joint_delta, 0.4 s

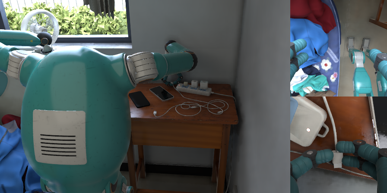R joints 80 52 -55 60 75 -84 -87, 618 -315 759, 0 0 -100, -33 94 0, 7, tips 0 -16 130, 12 5 132, -12 12 131. L joints 96 93 -76 134 -85 78 -26, 369 276 892, 0 0 -100, 1 -100 0, 95, tips 0 57 146, 12 -56 146, -12 -56 146. Torso joints 421. Base. Camera -945 -409 1585, 86 14 -50, 13 -99 -5

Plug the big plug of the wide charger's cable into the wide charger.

R503504502505502494501493t500506497i500495497m500495498 L500500500500500500500501t500500501i500500500m500500500 B500500500
